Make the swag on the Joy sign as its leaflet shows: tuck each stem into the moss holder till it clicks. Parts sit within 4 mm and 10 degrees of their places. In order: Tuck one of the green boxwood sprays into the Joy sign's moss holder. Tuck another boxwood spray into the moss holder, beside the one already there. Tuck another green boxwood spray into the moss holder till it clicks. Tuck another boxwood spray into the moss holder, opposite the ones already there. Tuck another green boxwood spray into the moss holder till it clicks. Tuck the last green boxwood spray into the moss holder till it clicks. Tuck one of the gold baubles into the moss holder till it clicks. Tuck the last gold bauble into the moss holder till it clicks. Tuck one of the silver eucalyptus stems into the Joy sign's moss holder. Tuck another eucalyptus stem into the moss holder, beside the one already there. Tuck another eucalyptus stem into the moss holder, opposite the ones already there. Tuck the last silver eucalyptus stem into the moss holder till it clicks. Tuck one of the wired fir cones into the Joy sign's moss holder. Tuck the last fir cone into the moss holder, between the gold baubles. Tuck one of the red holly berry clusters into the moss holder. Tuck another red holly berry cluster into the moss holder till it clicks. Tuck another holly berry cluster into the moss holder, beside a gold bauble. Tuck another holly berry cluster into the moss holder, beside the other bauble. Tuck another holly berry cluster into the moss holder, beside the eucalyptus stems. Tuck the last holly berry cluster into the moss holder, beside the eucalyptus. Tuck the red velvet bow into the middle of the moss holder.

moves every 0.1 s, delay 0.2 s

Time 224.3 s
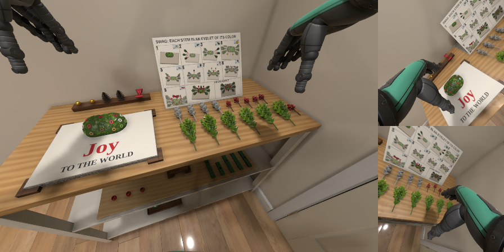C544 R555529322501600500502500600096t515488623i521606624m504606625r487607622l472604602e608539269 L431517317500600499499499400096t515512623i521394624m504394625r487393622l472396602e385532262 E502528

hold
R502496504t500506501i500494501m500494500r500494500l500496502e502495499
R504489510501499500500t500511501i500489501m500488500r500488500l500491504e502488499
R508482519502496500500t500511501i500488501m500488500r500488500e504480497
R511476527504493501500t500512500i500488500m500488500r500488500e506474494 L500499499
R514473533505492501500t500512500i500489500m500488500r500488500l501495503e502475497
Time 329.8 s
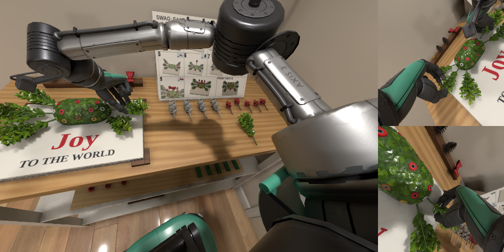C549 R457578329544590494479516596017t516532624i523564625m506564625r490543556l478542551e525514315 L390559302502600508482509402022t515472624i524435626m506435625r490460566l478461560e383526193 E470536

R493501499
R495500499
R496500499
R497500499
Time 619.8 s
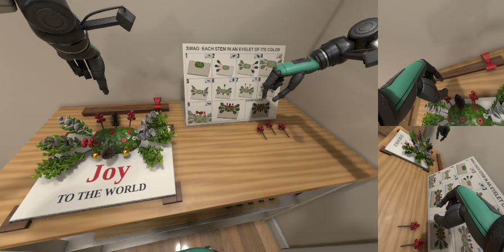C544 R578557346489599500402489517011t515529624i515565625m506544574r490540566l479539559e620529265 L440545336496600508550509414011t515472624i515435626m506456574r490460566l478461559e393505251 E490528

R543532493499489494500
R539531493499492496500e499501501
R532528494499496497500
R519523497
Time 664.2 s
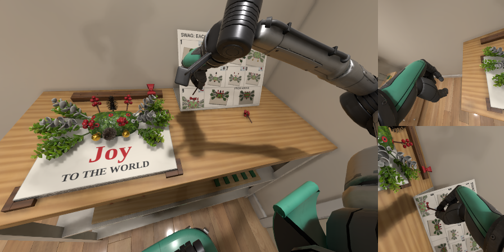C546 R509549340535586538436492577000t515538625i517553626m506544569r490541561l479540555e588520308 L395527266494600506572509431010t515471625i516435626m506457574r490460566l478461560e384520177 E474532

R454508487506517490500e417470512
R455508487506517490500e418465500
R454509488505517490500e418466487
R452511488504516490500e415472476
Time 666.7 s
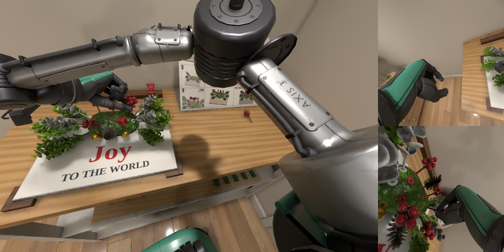C546 R461565326569569521477493597000t515538624i517553626m506544569r490541561l479540555e515511303 L395526266494600506572509431010t515471625i516435626m506457574r490460566l478461560e384520177 E474532

hold
R500501499
hold
hold
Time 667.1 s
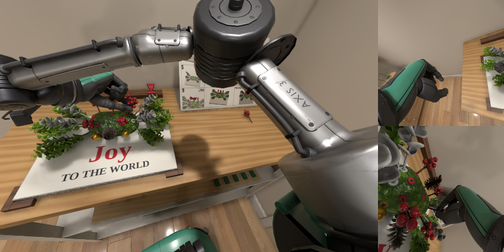C546 R461565326569569521477493597000t515538624i517553626m506544569r490541561l479540555e515511303 L395527266494600506572509431010t515471625i516435626m506457574r490460566l478461560e384520177 E474532

hold
R499503500t501505498m500500499r500501499l500500499
R498506500
R498507499
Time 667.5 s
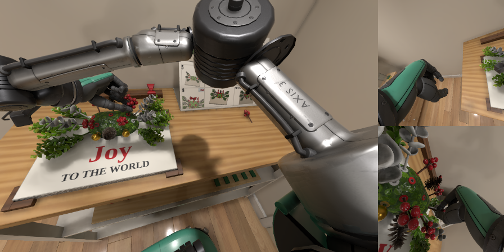C546 R461566326569569521477493597000t515539624i517553626m506544568r490541561l479540555e515511303 L395527266494600506572509431010t515471625i516435626m506457574r490460566l478461560e384520177 E474532

R498506499t501505499
R498504500
R499503500
hold
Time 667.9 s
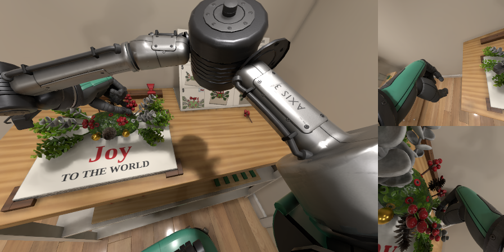C546 R460568326569569521477493597000t515539624i517553626m506544568r490542560l478540554e514513303 L395527266494600506572509431010t515471625i516435626m506457574r490460566l478461560e384520177 E474532

hold
hold
hold
hold
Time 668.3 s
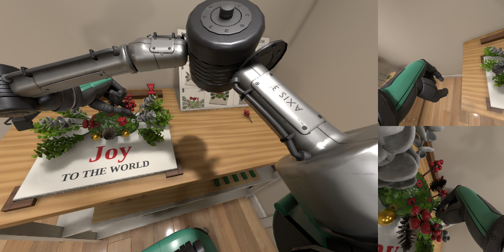C546 R460569326569569521477493597000t515539624i517553626m506544568r490542560l478540554e513513303 L395527266494600506572509431010t515471625i516435626m506457574r490460566l478461560e384520177 E474532

hold
Rt502504499i501496499
R501500501t501501500i500499500
Rt500499500i500501500
Rt500499500
Rt500498500i500502500
R501500500t500498500i499503500
Rt500496500i499506500m500500501r500500501l500500501
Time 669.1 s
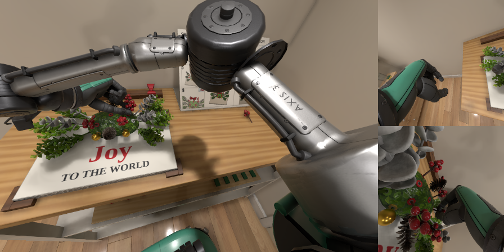C546 R460569326569569521477493597000t514536625i517555626m506544568r490542560l478540554e514513303 L395526266494600506572509431010t515471625i516435626m506457574r490460566l478461560e384520177 E474532

Rm500499503r500500502l500499502
Rt501499500m500499504l501498503
Rr500500502l501499503
Rm500500502r500500502
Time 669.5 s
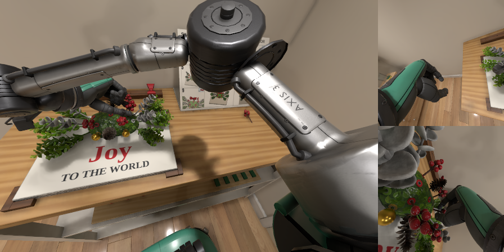C546 R460569326569569521477493597003t515534625i516560626m506543572r490542562l479539557e514513303 L395526266494600506572509431010t515471625i516435626m506457574r490460566l478461560e384520177 E474532

Rm500500502r500500502l500500502
Rr500500502
Rm500501502
Rr500499501l500500501
R499499499r500499501
R494493498
R489486497t500498500i500502500r500499501
R486474497500500501500t500495500i499505500
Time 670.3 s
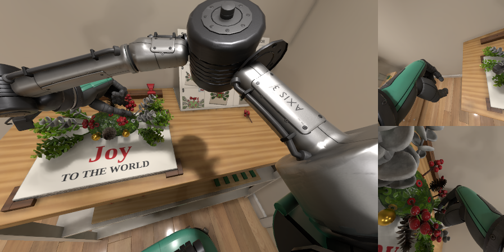C546 R460568326569569521477493597003t515534625i516560626m506544574r490541565l478539560e513513302 L395526266494600506572509431010t515471625i516435626m506457574r490460566l478461560e384520177 E474532

R487464499500500503500e495483490
R491456502499501509500e506478496
R495451504497501515500e515479502
R499450506497501517500e520477503
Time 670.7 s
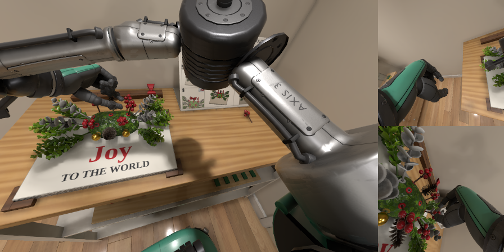C546 R454557325567571521478493597010t515529625i515564626m506544575r490540566l478539560e512507299 L395527266494600506572509431010t515471625i516435626m506457574r490460566l478461560e384520177 E474532

R500451507497501518500e522468497
R499450507497502518500e521464491
R500448506498502518500e521471493
R501450506498501518500e520480497
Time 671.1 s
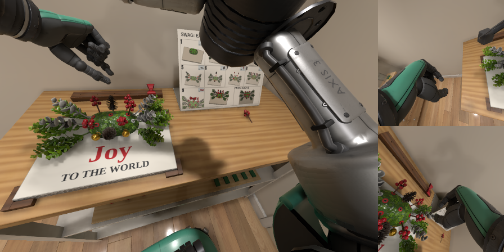C546 R452534328545588515482492598010t515529625i515565626m506544575r490540566l478539560e521494298 L395527266494600506572509431010t515471625i516435626m506457574r490460566l478461560e384520177 E474532

R502450508498501518500
R502451508498501518500
R502452507498502518500
R501453506498502517500
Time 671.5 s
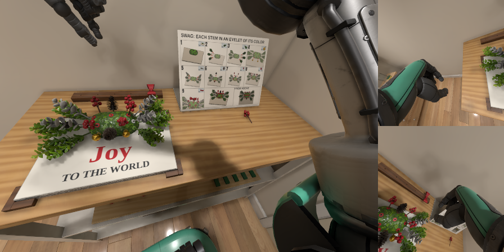C546 R451517331525596512486491599010t515529625i515565626m506544575r490540566l478539560e528488298 L394527266494600506572509431010t515471625i516435626m506457574r490460566l478461560e384520177 E474532

R501456506499501515500e508490494
R500464505499500510500e503490492
R500473504500500505500
R500484501500500502500
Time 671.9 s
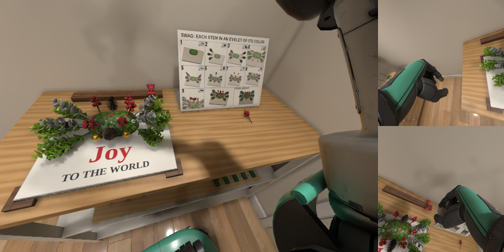C546 R451497333502600509490491599010t515529625i515565626m506544575r490540566l478539560e531484295 L395527266494600506572509431010t515471625i516435626m506457574r490460566l478461560e384520177 E474532

R500495500
hold
hold
B500496498
